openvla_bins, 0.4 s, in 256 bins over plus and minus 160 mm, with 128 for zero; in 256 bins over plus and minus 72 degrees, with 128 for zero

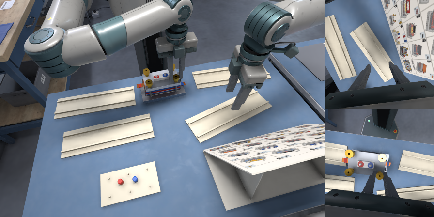R 52 -130 681, 6 56 82, 98 -19 7, 27. L 240 -37 586, 5 57 82, 2 82 -57, 68. Base. Camera 603, -5 -57 -82

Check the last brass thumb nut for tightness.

128 128 128 128 128 128 42 128 128 128 128 128 128 135 128 128 128
